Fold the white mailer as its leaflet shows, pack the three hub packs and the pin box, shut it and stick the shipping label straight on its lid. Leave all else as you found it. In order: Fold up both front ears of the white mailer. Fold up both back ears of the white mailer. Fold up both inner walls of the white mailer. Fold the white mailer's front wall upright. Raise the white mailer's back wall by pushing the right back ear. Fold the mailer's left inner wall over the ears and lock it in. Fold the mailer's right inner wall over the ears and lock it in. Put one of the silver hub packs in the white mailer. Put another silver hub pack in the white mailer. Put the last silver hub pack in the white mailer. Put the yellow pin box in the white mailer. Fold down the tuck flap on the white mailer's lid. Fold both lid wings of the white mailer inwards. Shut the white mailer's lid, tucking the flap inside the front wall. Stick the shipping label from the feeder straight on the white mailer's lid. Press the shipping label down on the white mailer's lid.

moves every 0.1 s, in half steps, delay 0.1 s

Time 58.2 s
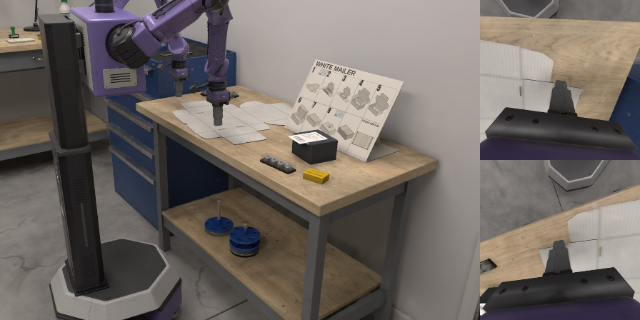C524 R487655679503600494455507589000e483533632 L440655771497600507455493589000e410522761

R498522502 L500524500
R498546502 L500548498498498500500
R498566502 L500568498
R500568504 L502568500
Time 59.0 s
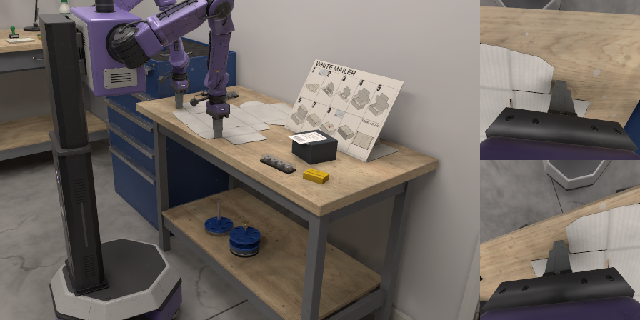C524 R487668679503600493455507589000e486541640 L440668771496600506454493589000e420533761

hold
hold
R495502511 L505504489
R490502519 L508504481
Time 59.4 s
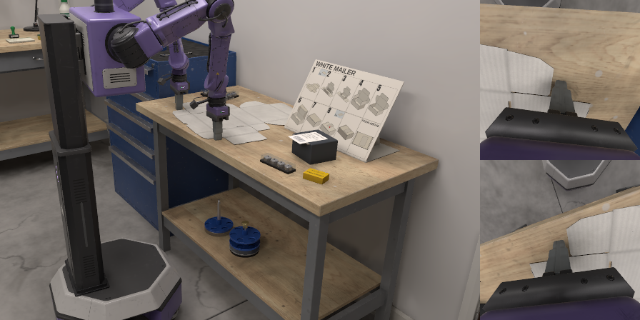C524 R487669679503600494455507589000e486542641 L440669771497600506454493589000e421534761

R490500521 L510502479
R493498513 L507500485
R498492504 L503494494
R498484504 L503484494
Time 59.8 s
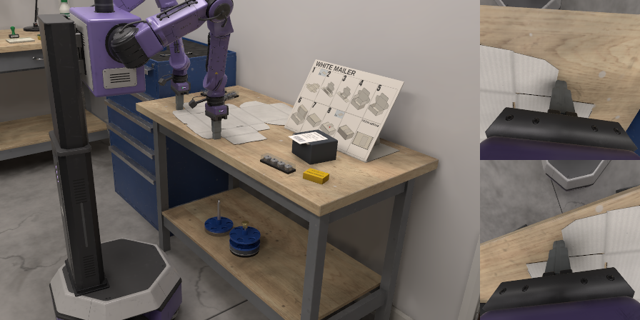C524 R485669681504600493455508589000e485542643 L441669769496600507454493589000e422533759

R497470506 L503472492
R495462511 L505462489
R491456515 L507458485
R490454519 L510456481
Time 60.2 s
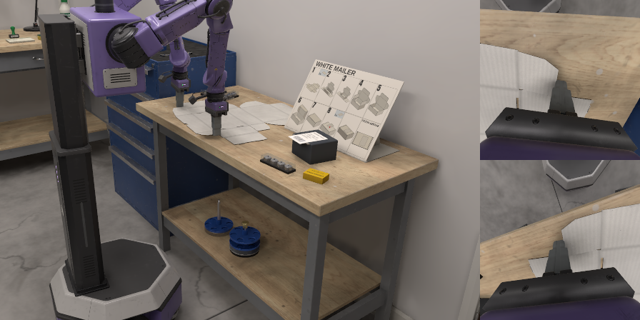C524 R485665682504600493455508589000e485540641 L441665768496600507454492589000e420531758

R488456523e493480485 L512458477
R490464523 L512464477
R499484506 L503484494
R509508485 L493508513
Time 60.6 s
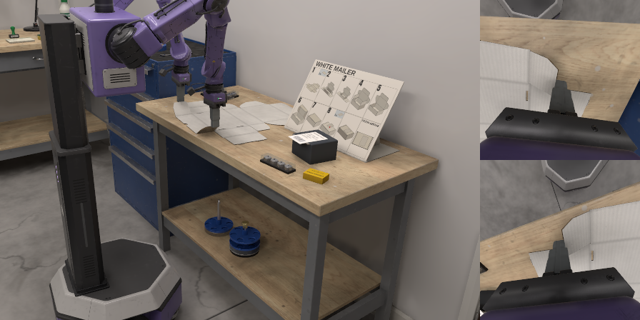C524 R484658684504600493455508589000e483536639 L443658765496600506454492589000e416525757

R516536472504500502500 L486536527498500498500
R515552470 L485552530496500496500
R508554481504500504500 L490554519496500496500
R502542496506500503500 L496542504496500496500
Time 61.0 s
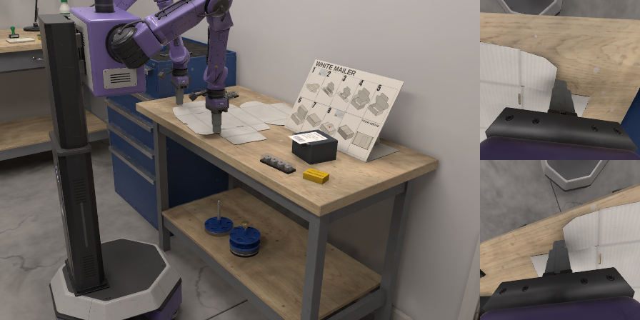C524 R485663681503600494455506589000e485538638 L441663768497600505454494589000e417528760

R497518508e510516497 L503518494496500496500
R491494515506500501500 L508494483496500496500
R490468521506500501500 L512468479494500497500
R484454528506500501500 L514454473494500497500
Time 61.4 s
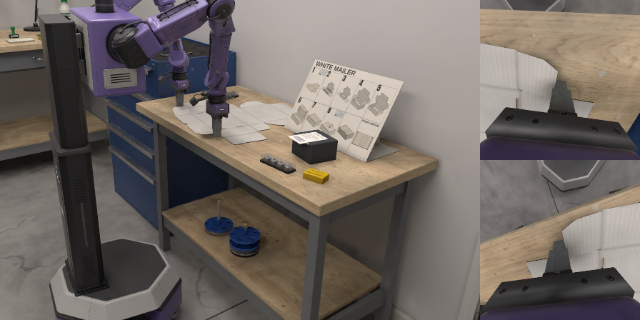C524 R486667681501600497455503589000e486541638 L441667768499600502454497589000e418532763

R478448540508500503500 L520448460492500497500e463466508
R473448553511500505500 L527450447491500495500e466470503
R466458565511500507500 L534458435489500495500e478478498
R463470574511500507500 L539470424487500493500
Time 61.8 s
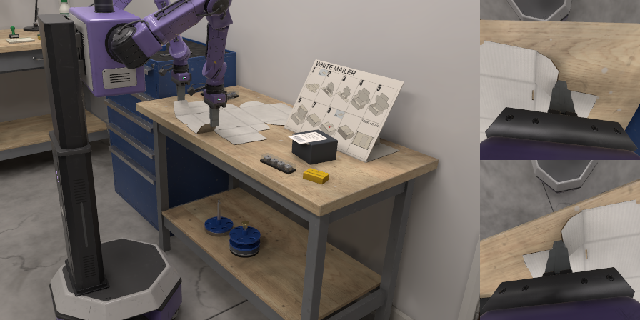C524 R483659686500600501455499589000e485537636 L443659763500600499454501589000e412526764

R463486576511500507500e498510526 L541486426487500493500
R465498574513500507500e499518532 L539498428487500493500
R466516565513500507500e503526536 L534516435489500495500
R469528559513500505500e504532538 L529528441489500495500
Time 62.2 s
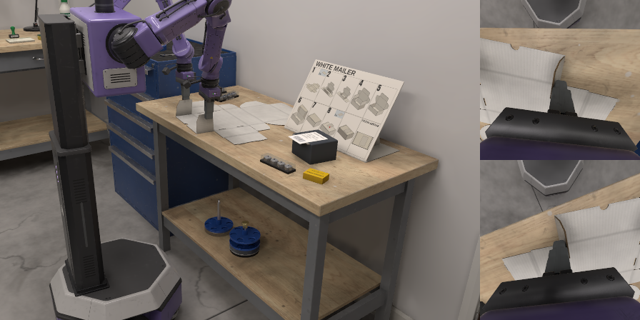C524 R476655700496600508455491589000e484538639 L451655750504600491455510589000e412525762

R476538546511500505500e505534534 L524538452489500495500
R481540536511500505500 L519540464489500493500
R488534523 L512534477491500495500
R491526513 L507526485
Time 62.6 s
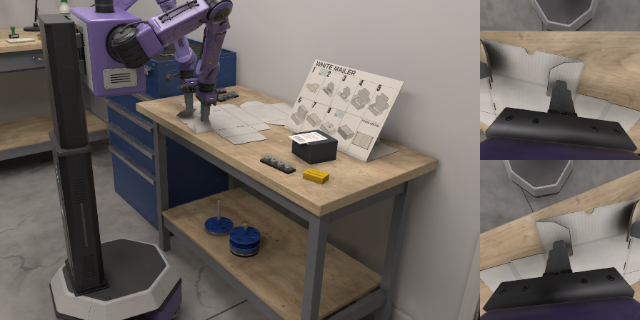C524 R472662708493599514455484588000e485543646 L455662742507599486455516588000e418530761

R497514506
R500504498 L498504500
R508480481498500498500 L490482517504500502500
R520458460492500497500 L480460540509500505500
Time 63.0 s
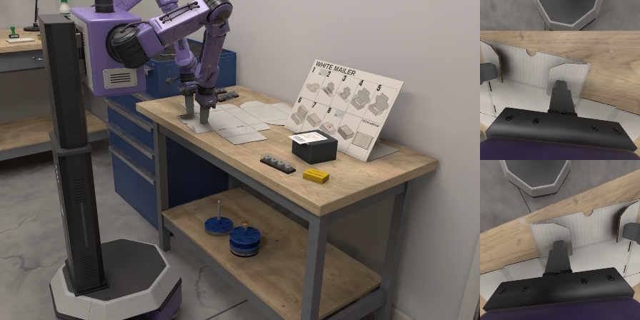C524 R471664709492599515455483588000e485545648 L455664741508598484455518588000e420533762

R534444435487500493500e499452442 L466444565515500507500
R544442414483500492500e498450432 L456440586517500508500
R559454402481500490500e497456430 L456452605519500510500
R574466409479500490500e500470438 L470466613519500510500
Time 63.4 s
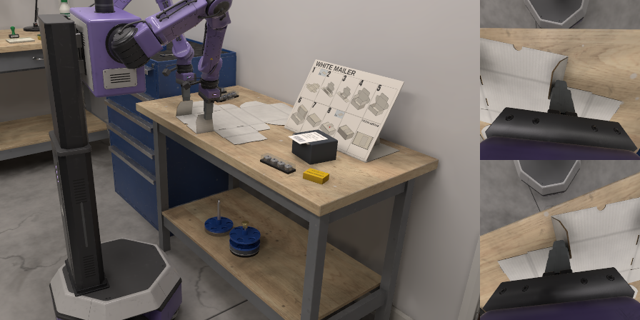C524 R477655698496600508455491589000e484538640 L450655752505600492455509589000e413526762

R593484445483500492500e510500459 L512484609517500508500
R613496487487500495500e520526482 L555496599513500507500
R624504519492502497500e524546504 L589506588509500505500
R630508534492500497500e526556518 L604508585506500503500
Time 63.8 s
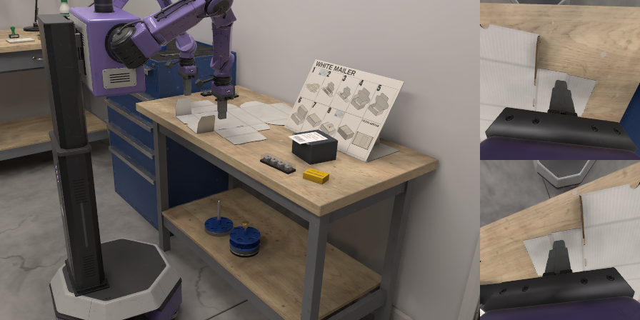C524 R490652689500600500454500589000e486537631 L450652768500600500454500589000e408524766

R628508538494500497500 L608508580504500504500
R626506540496500496500 L606506579506500501500
R622506539496500496500 L604508577506500501500
R618506537496500496500e512572545 L599508573506500501500
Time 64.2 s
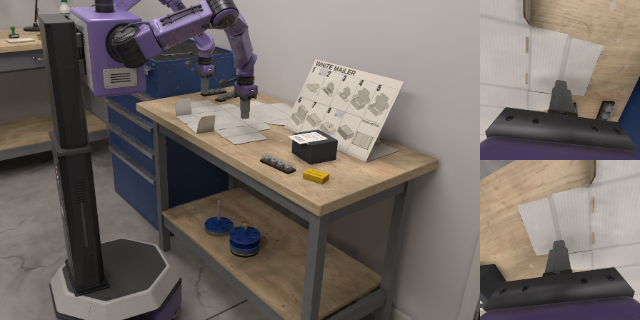C524 R515653696501600496455504589000e490546635 L470653783497600503454496589000e415535771

R597506531 L584506560
R572506523 L562504544
R540502514 L534502525
L515500511
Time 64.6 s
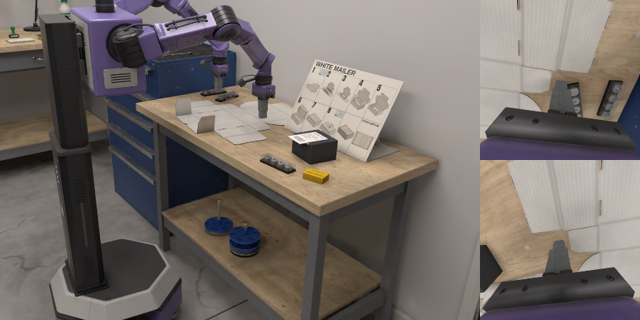C524 R530655701502600494455506589000e491557641 L484655793496600505454494589000e421547772

R504498502500500498500
hold
L500500500502500500500
L500500500
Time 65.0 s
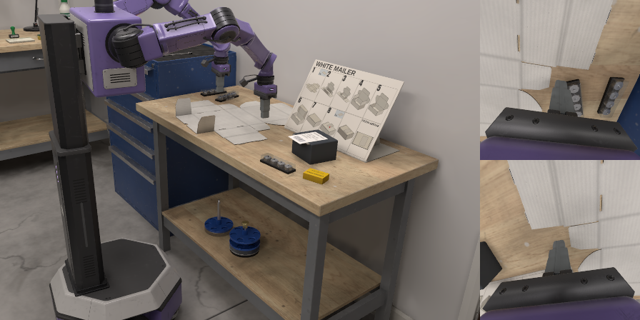C524 R532654702503600494455507589000e491559643 L485654794497600505454494589000e422549772

hold
hold
R498522502 L502522498
R500548502 L504546498
